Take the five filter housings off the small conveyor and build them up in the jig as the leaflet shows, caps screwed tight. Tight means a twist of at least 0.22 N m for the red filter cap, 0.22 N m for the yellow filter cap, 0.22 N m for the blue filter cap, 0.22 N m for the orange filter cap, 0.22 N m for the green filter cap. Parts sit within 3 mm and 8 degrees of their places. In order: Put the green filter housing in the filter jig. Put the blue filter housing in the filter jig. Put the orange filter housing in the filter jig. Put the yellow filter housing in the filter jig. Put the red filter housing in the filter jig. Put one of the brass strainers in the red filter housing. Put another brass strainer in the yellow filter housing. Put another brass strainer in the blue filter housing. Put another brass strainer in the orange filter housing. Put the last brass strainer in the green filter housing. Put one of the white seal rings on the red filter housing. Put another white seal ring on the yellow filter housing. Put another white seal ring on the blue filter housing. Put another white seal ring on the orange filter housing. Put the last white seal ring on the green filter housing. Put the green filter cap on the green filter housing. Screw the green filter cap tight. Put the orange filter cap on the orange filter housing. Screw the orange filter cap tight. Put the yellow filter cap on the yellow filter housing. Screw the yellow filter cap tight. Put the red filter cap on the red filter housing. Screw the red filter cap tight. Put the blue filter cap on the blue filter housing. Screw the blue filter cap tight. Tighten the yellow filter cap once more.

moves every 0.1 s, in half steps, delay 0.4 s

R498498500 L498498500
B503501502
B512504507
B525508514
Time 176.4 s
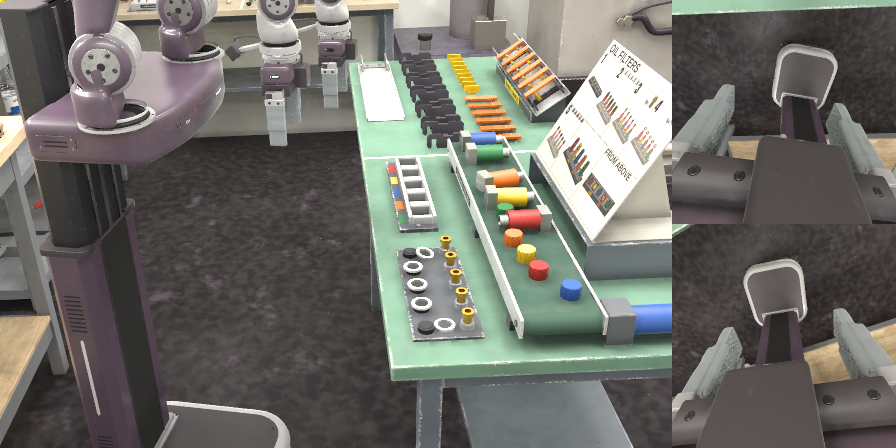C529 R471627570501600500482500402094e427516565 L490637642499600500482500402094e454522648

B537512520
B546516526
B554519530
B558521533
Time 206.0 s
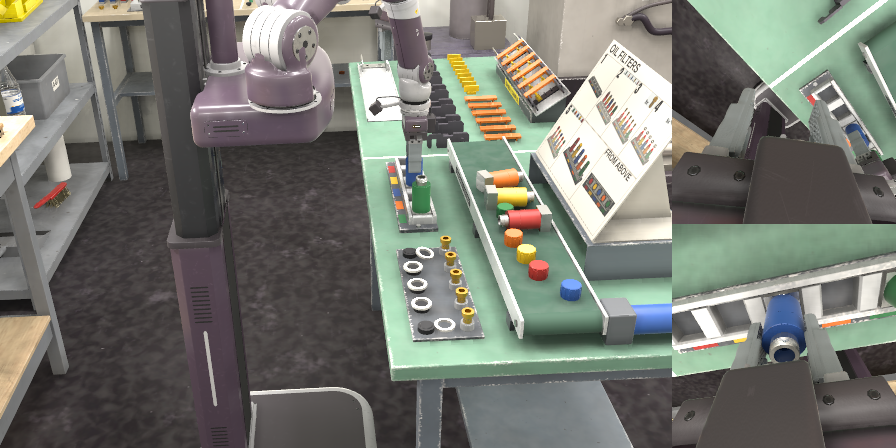C529 R535687662500600500503500400040e515568637 L527645731500600500568500427056e500529705

hold
hold
hold
R496494497 L499498492
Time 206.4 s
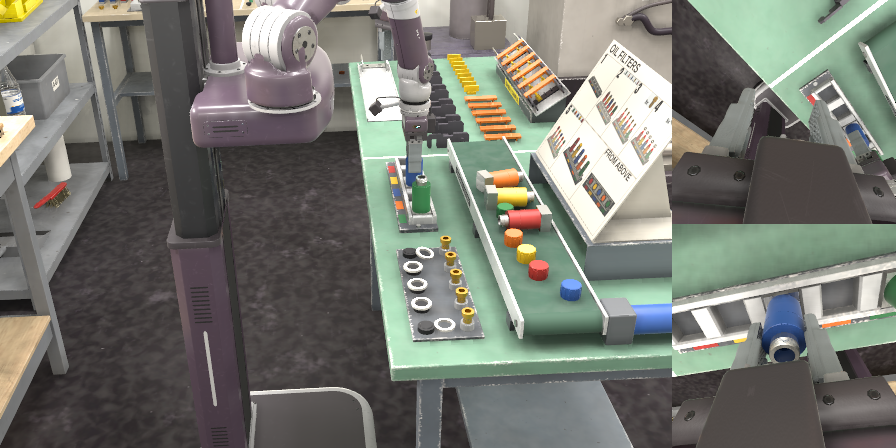C529 R534687662500600500503500400056e515568637 L527645731500600500568500427056e500529706

R496474497 L512506473500504500500
R498450498 L527514449500510500500
R501426496 L543522421500516500500
R500414488500498500500 L554528400500520498500
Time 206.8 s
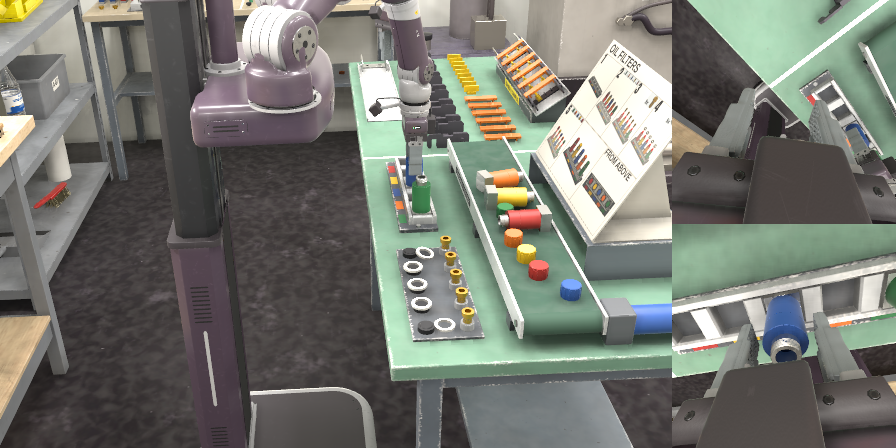C529 R534687662500600500503500400057e515568637 L527645730500600500568500427056e500529705

R502416468500494500500 L559530391500522498500
R506426444498490500500 L559530389498522498500
R508440414498486502500 L559530389498522498500
R509452390498482502500 L559532389498522498500
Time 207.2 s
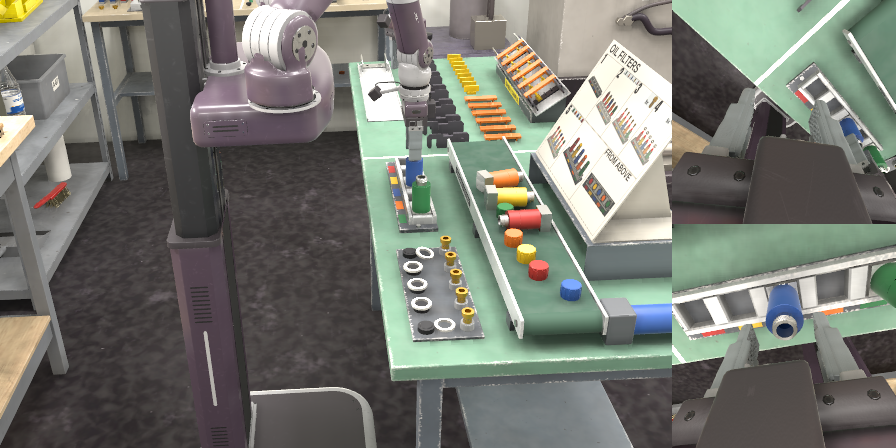C529 R534673662500600501503501400057e512556633 L536650716499600500560501420056e508531698

R510458378500484502500 L560532387498520498500
R511460374500486500500 L560532387498518498500
R511460374498488500500 L559530389498516498500
R511460376498490500500 L559530391498514498500
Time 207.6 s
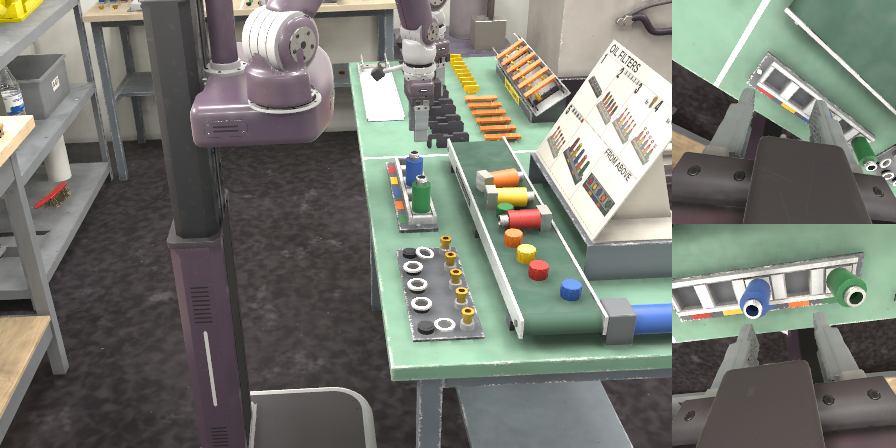C529 R537659642500600501515501401057e512542621 L550658690499600501545501411056e519537686

R510462378498492502500 L561532391498510498500
R510464382 L561532389496508497500
R509468400496498499500 L559530391496508497500
R507474422496498499500 L557530395498506498500
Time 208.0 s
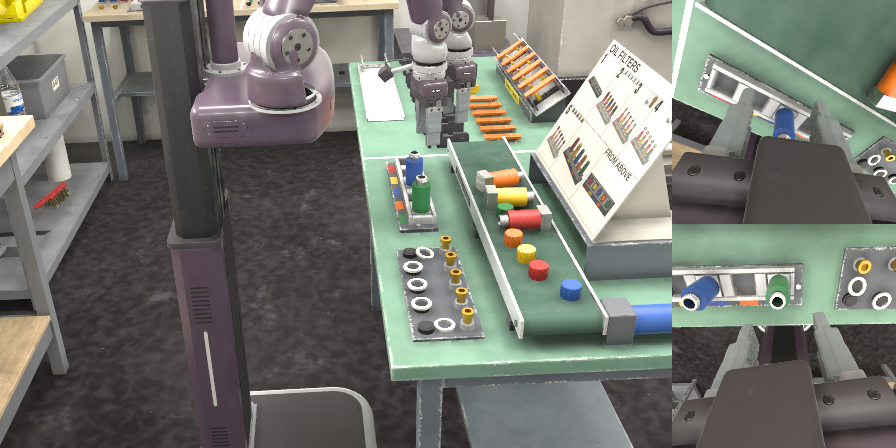C529 R539652620501600502522501402057e513532604 L561664670499600501536502407056e528546671

R502486456 L548526412
L537518434
R498498500 L521508464
L506502489
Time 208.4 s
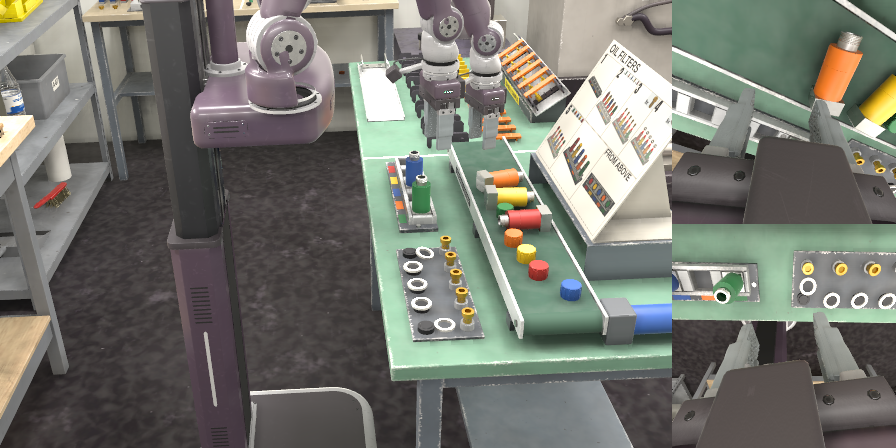C529 R542645599501600501524501403057e511526590 L573671648499600501530501405056e534558657

hold
hold
hold
L500498500
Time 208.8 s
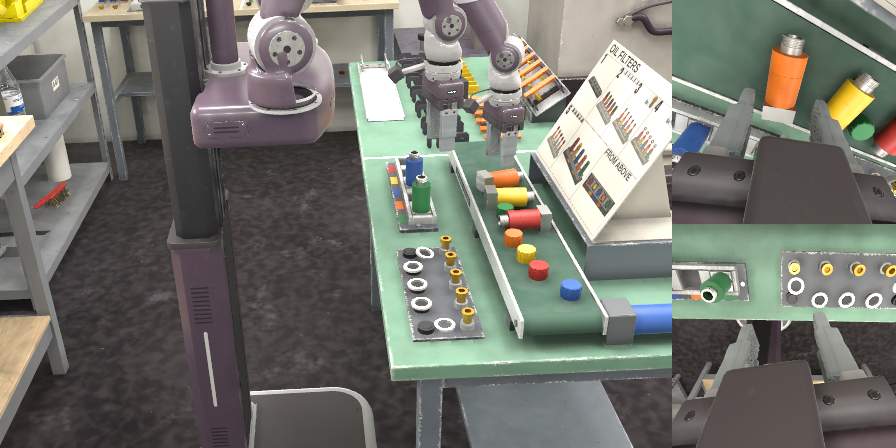C529 R542645597500600500525500403057e511525589 L578674639500600501530501405056e535564651

R498500500 L502498502
R498502502
L500498502
hold
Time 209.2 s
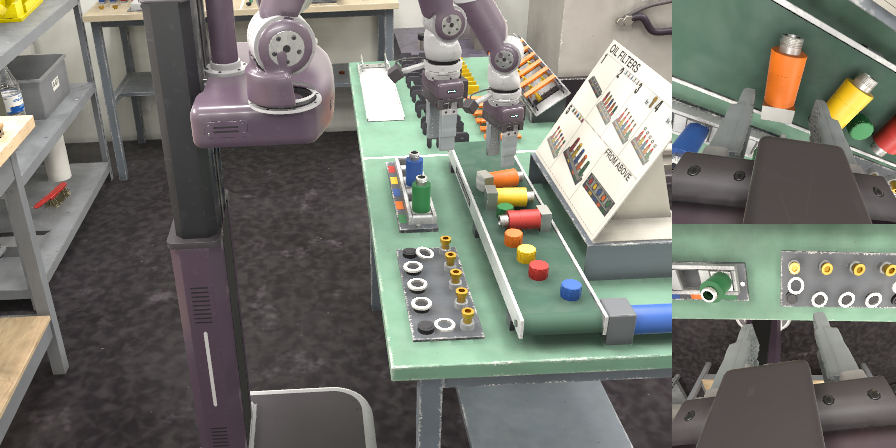C529 R542645597500600500524500403057e511525589 L578674639500600501530500405056e535564651

R498498500
hold
L498510502500502500500
L496528501
L496548501
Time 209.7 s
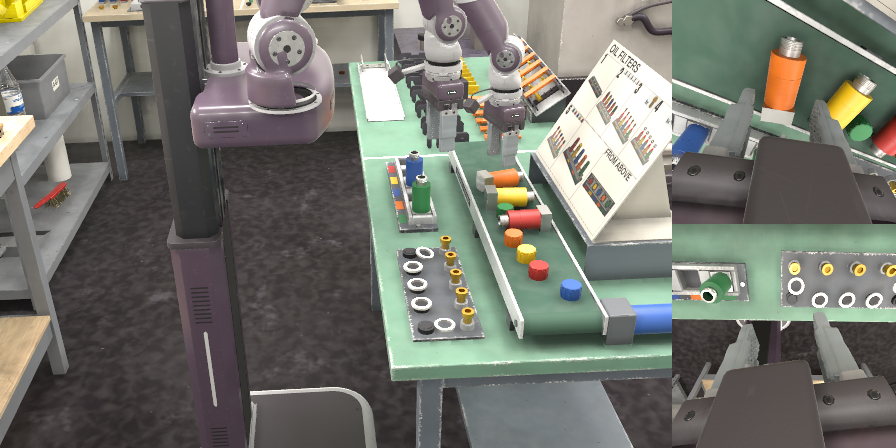C529 R542645597500600500525500403057e511526589 L579674639500600500530500405056e535564652

L498558502
L498554502
L498540502
L496524499
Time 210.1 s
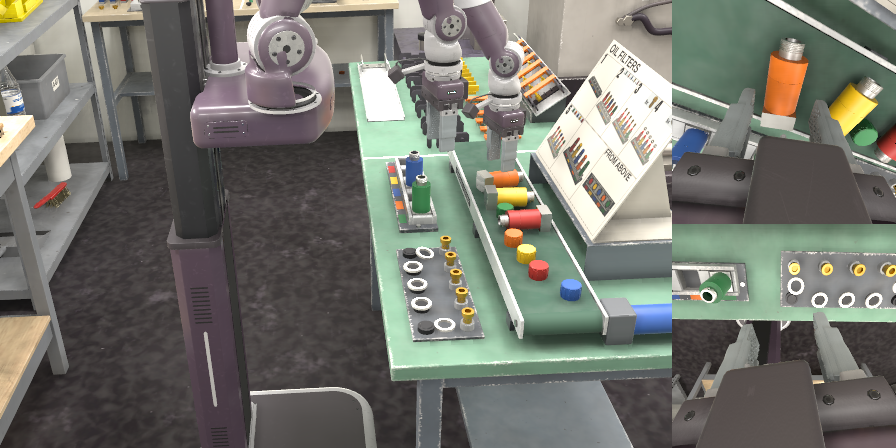C529 R542645597500600500524500403057e511526589 L579680639500600501529501404056e537568651

hold
hold
hold
hold
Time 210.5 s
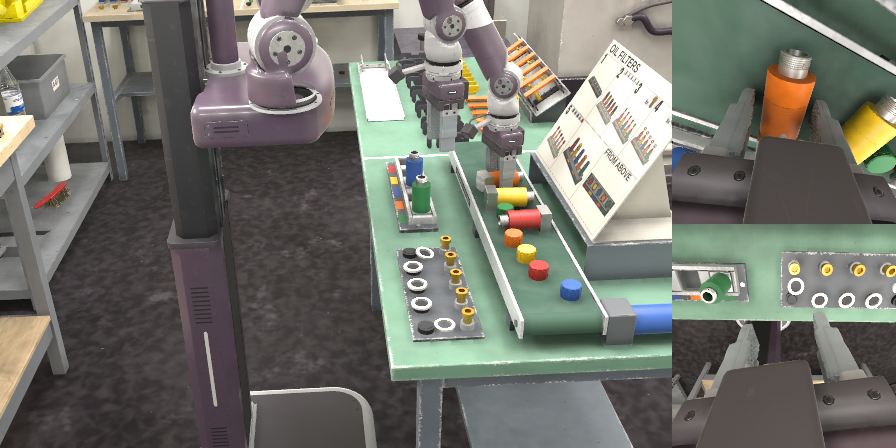C529 R542645597500600500524500403057e511526589 L579689639500600501530501404056e538576651

L500498502500500500460
L500498502500500500460
L498498502500500500460
L498498500500500500490
L498488500500500500490
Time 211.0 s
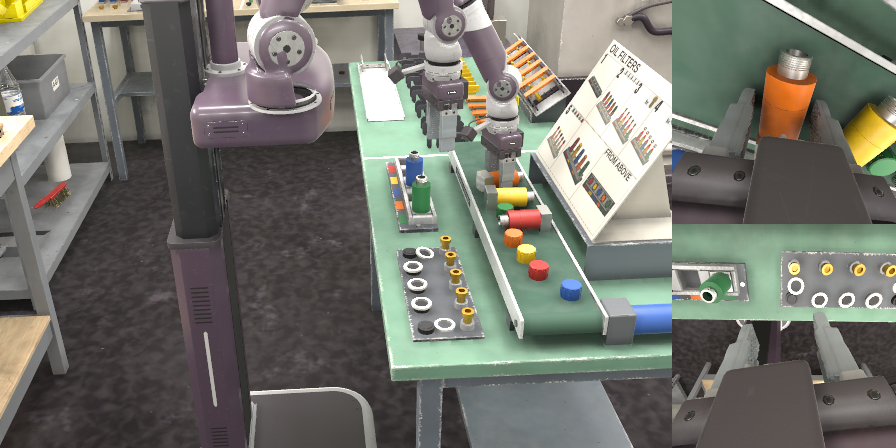C529 R542645597500600500524500403057e511526589 L578689639500600501529500404056e538576651

L498470500498500500490
L498448500
L498430500500500500500
L498430502
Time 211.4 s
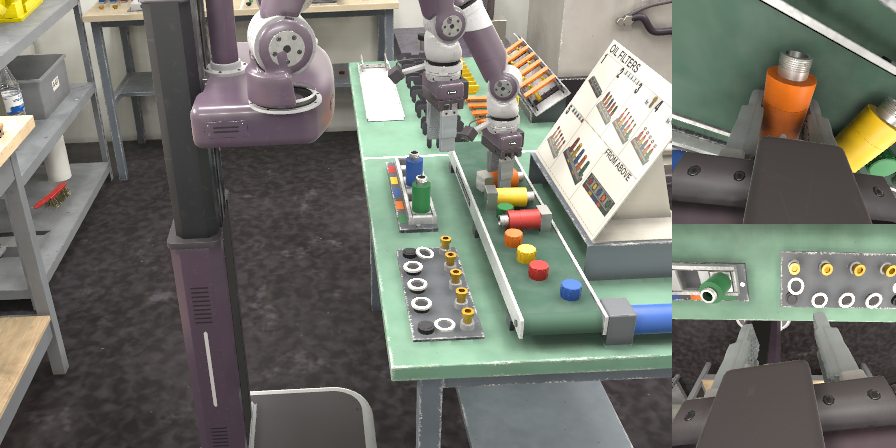C529 R542645597500600500524500403057e511526589 L579688639500600500529500404039e538576651

L498440502
L498458500
hold
hold
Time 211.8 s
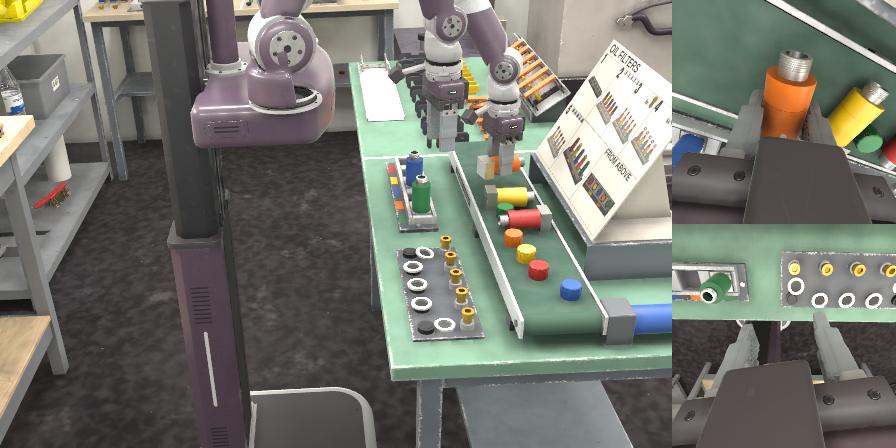C529 R542645597500600500525500403057e511526589 L579677639500600500529500404039e536566652

hold
L498496502
hold
hold
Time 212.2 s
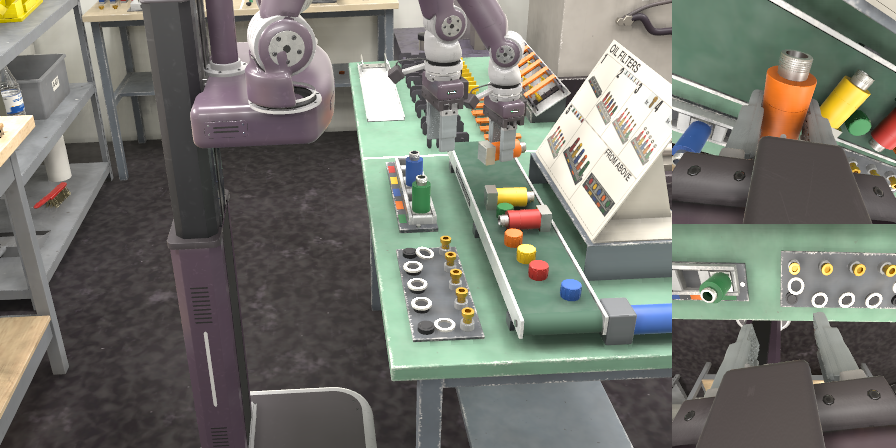C529 R542645597500600500524500403057e511526589 L579672639500600500529500404039e535562652

L494496501
hold
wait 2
R498476500 L501488494496506487500
R498450500 L502480486492514473500
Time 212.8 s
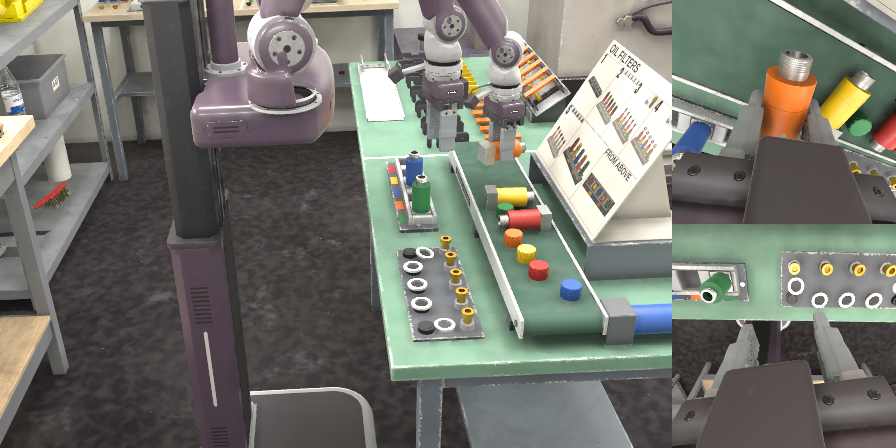C529 R542645597500600500524500403057e511526589 L578672639500600500529500404039e535562652

R498426502 L499472480490522456500
R503416506500496500500 L497466475489526448500
R520426519500480500500 L500462474488526442500
R544444532500464500500 L504460472490526440500
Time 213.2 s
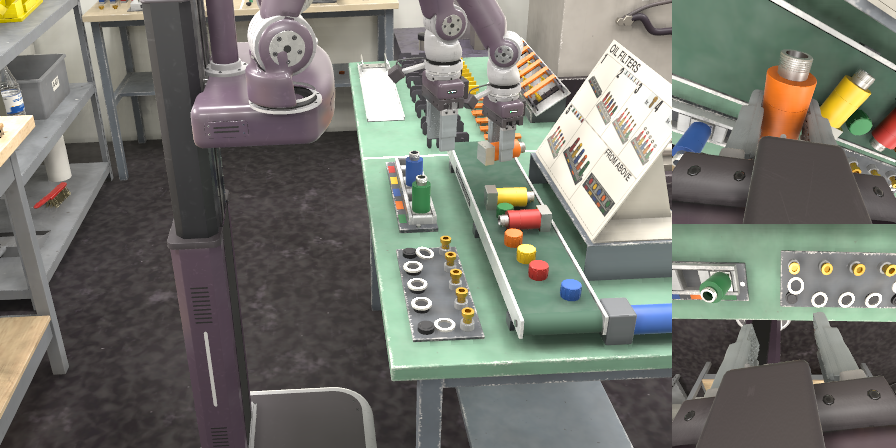C529 R542642597500600500525500403057e507523588 L579671638506600498526496404039e532558652

R574470552500444502500 L504460470492526440500
R594488565500430502500 L502460472492524440500
R599498572500424500500 L500460474492522438500
R597500572502426498500 L498456473492520436500
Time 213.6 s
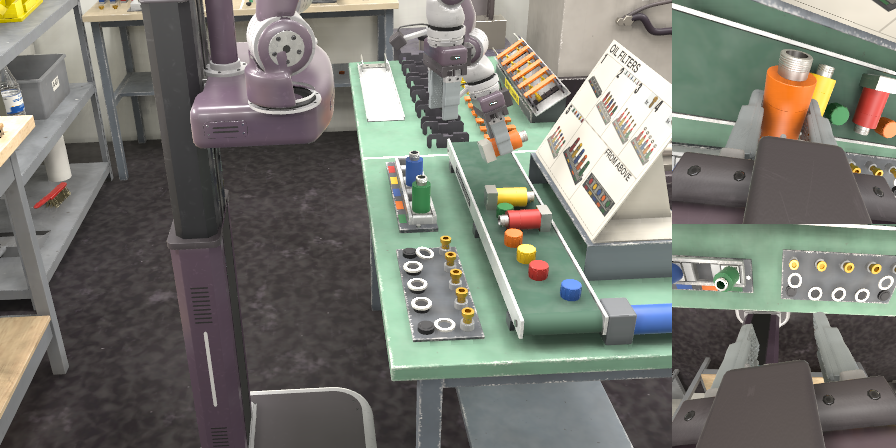C529 R545627599501600500533500406057e500518587 L579665633542590486504482402039e525551652

R580500561502438498500 L494454473495518435500
R560500547502452498500 L492454471495518435500
R533500527502472498500 L492456473495514435500
L491456475494512439500
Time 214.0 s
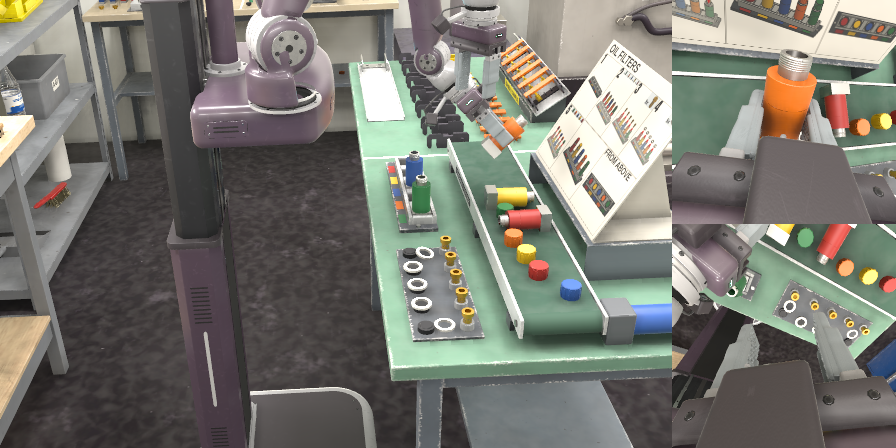C529 R564624612499600499574500433057e514526595 L580656627573562472479481404039e522554650

L493462479497508447500
L494472483497506459500
L495484491497502475500
hold
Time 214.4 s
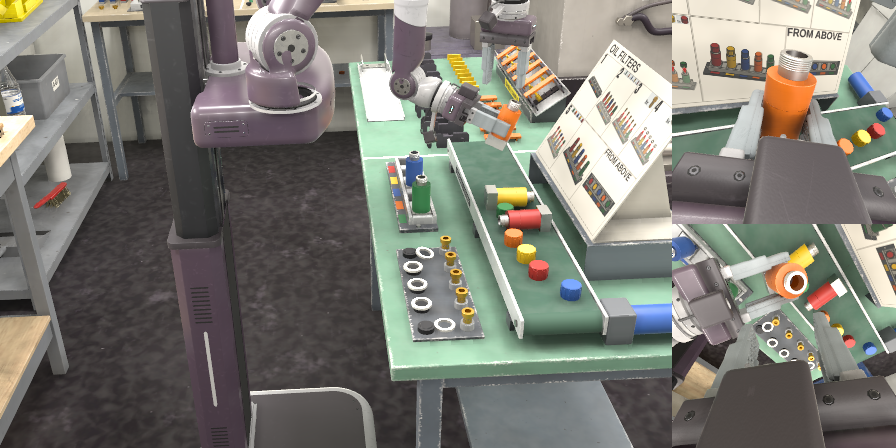C529 R575624620499600500590501457057e520531598 L579647622589523460461492408039e523567646

hold
hold
hold
hold
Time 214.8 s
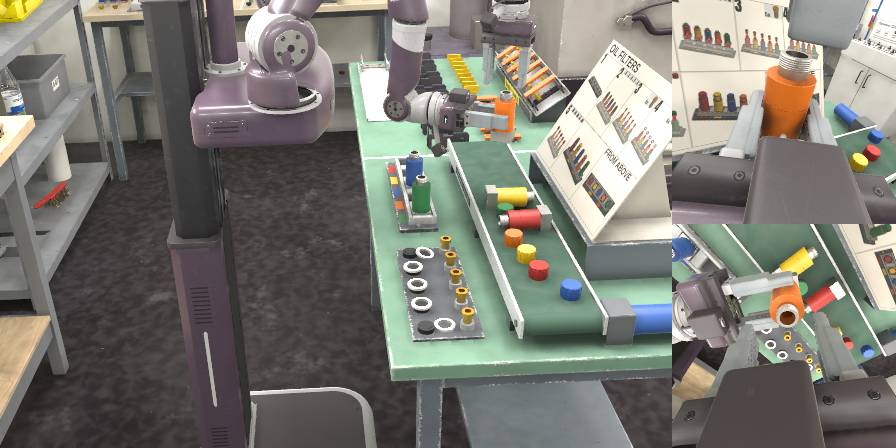C529 R575624620500600500590500457057e520531598 L578643619590500457457500410039e523574645

R496496499
L498498500
hold
R498498502
hold
R498502500
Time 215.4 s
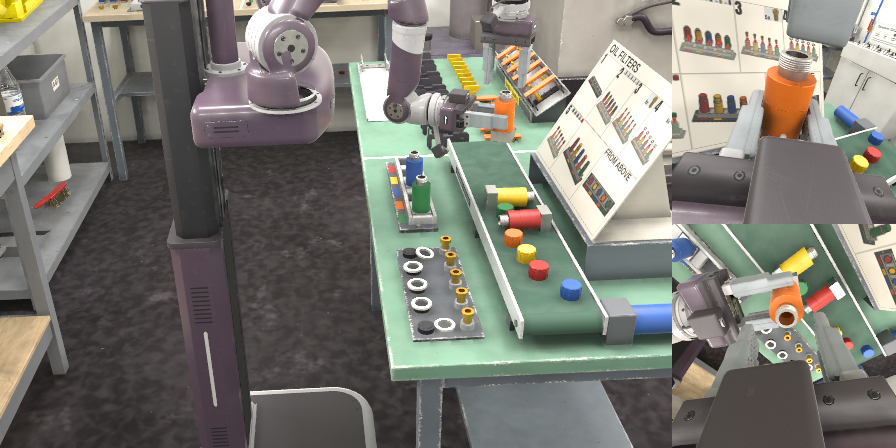C529 R575624620500600501590500457057e520531598 L578643619590500457457500410039e523574645

R500516500
R502534500
R502548500
R500554500
R498544500
R496530499
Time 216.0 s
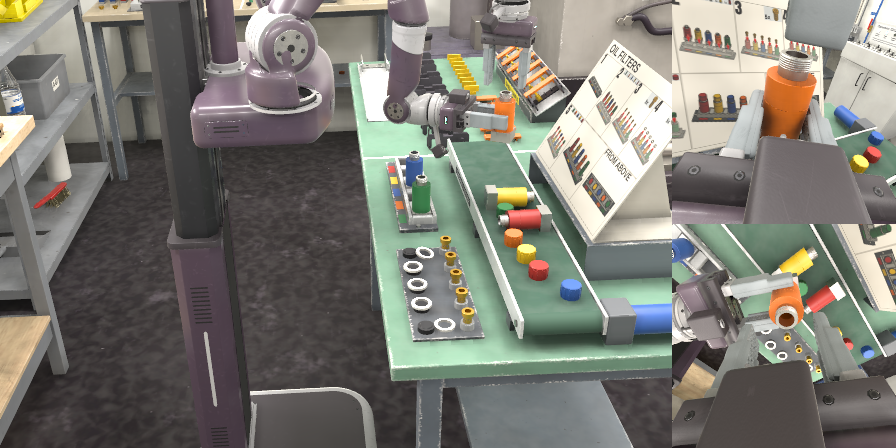C529 R576628620500600500590501457057e521533599 L578643619590500457457500410039e523574645

R496514499 L496496499
R496502499500500498460
R498498502500500498460
R498498502500500500460
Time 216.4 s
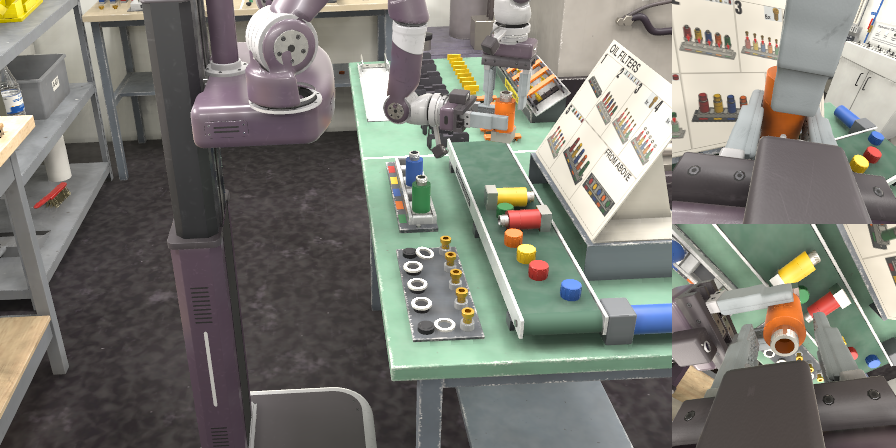C529 R576637620500600500590501457057e525537600 L579643619590500457457500410039e523574645

R498498502500500500490
R498498500500500500490 L498498500500500500517
R496498499500500500490
hold
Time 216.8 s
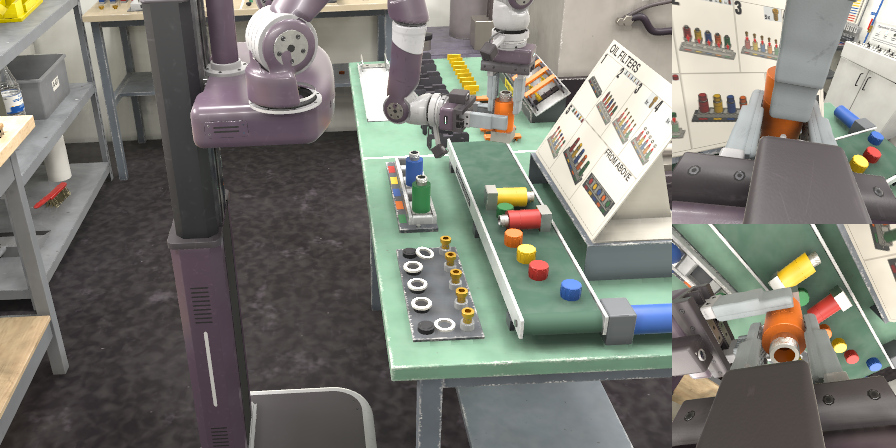C529 R576638620500600500590500457040e525538600 L578643619590500457457500410039e523574645

hold
L494498501
L476498511
L455498522
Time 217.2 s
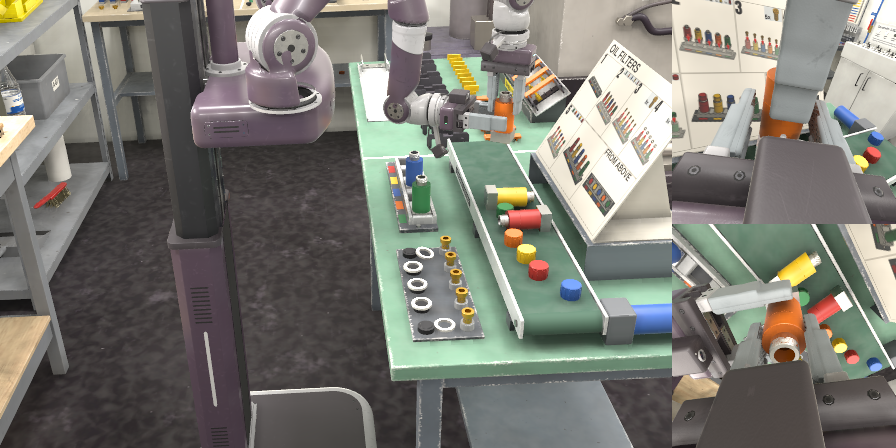C529 R576638620500600500590500457040e525538600 L578643619590500457457500410056e523574645

L438500542503498505500
L431500563506492513500
R498496502 L437502590511484526500
R495498503500504500500 L448504612513476538500
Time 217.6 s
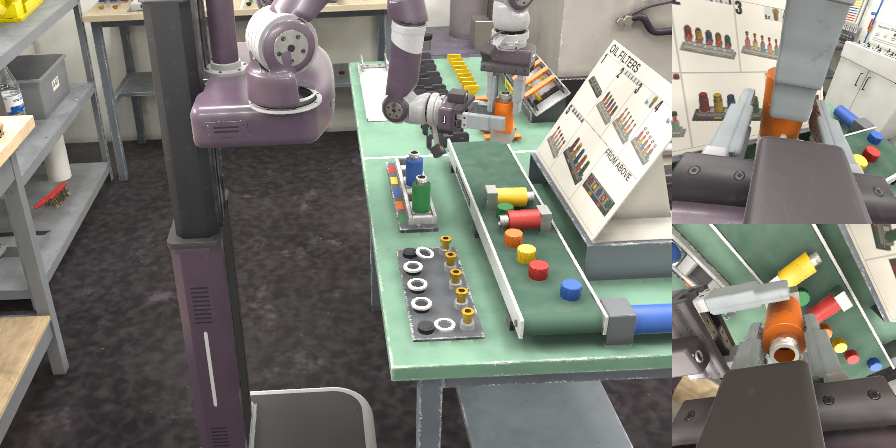C529 R576638620500600500590500457040e525538600 L574643621590500457457500410056e522574645

R478506513500518500500 L456506627514470546500
R454516526498534500500 L460508634513466552500
R430528541498552500500 L457506637511460556500
R414534551500564500500 L453506639509458556500
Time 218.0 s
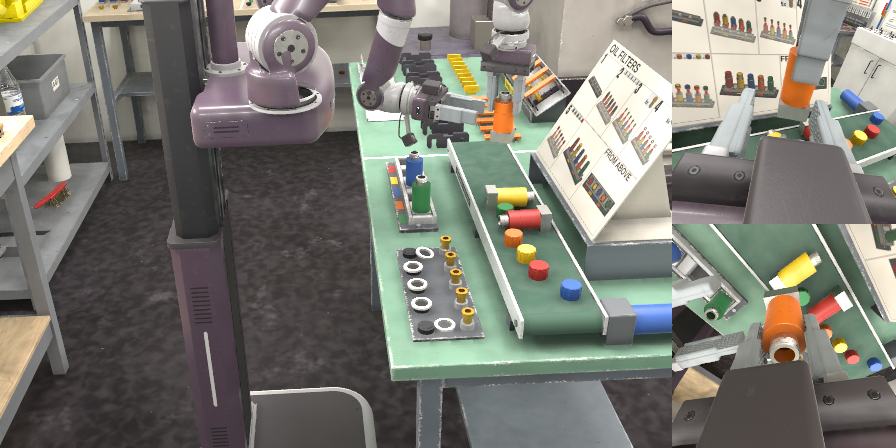C529 R576638620500600500590500457040e525538600 L562643635592515465464500407056e520565653

R408538554500570500500 L451504639504454557500
R406540554500570500500 L449504636498452558500
R406542554500568500500 L447504634494450558500
R410542552500566500500 L445502634490450557500
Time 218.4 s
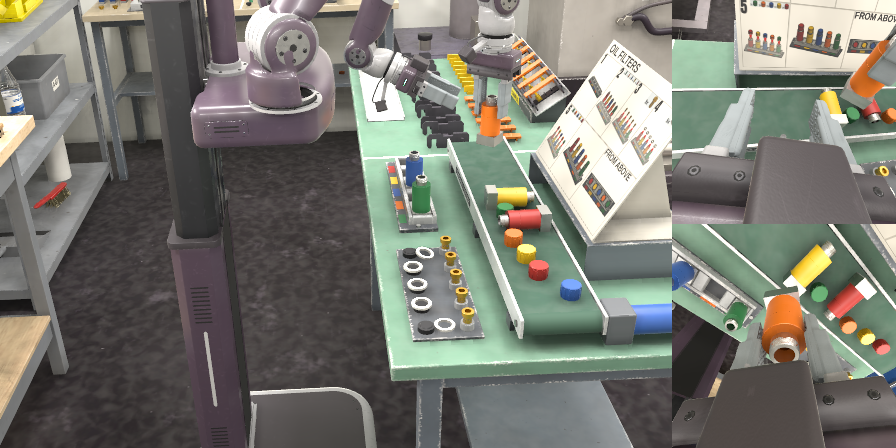C529 R566643627500600500574500432040e521537606 L554645663585552490489499401056e516545670

R421548546500556500500e483520552 L444500632484450556500e467466534
R439554534502544500500 L445498622483452552500
R463546519502524502500 L458494589485464538500
R485532506502510502500 L472496555489478523500
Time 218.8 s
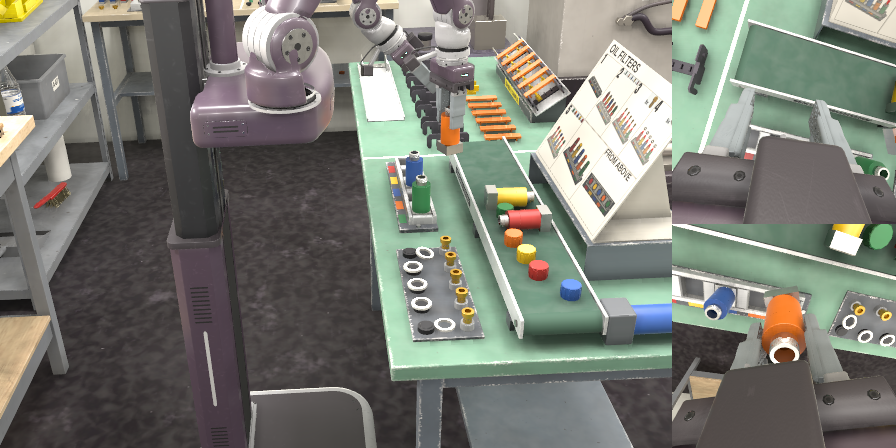C529 R547653639501600499532499405040e514539616 L544646691557581512522499402056e505529685

R496524497 L481496538492484517500
R497524495 L481496536494486515500
R494522497 L481496538492486513500
R496522501500502498500 L479498537490486513500
